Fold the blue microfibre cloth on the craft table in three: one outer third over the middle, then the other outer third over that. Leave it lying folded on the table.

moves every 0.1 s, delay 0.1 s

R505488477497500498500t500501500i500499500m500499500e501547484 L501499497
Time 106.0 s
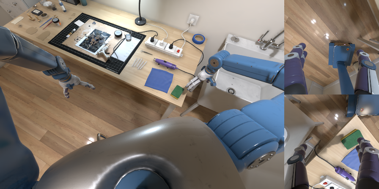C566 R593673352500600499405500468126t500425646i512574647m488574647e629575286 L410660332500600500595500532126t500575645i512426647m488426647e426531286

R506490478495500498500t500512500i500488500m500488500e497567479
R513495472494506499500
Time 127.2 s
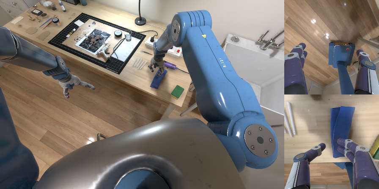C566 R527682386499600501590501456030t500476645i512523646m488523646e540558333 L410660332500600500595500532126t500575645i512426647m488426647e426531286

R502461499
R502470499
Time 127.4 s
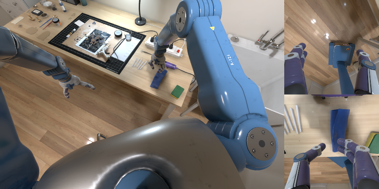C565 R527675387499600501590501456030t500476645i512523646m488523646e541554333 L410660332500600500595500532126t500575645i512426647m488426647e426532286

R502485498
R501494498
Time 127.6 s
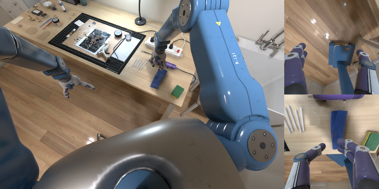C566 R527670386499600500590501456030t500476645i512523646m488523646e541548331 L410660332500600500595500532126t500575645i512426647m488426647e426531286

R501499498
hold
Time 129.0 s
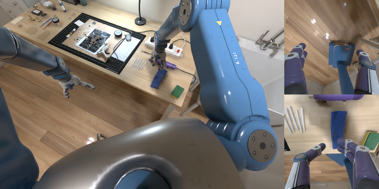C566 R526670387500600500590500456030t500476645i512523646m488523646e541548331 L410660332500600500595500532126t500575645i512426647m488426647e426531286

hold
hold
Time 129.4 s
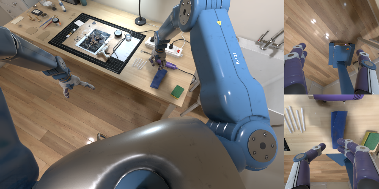C566 R527670387500600500590500456030t500476645i512523646m488523646e541548331 L410660332500600500595500532126t500575645i512426647m488426647e426531286

hold
hold
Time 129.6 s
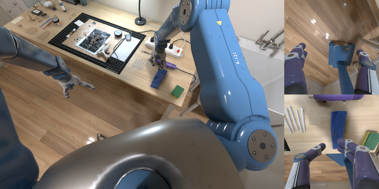C566 R527670387500600500590500456030t500476645i512523646m488523646e541548331 L410660332500600500595500532126t500575645i512426647m488426647e426531286

done
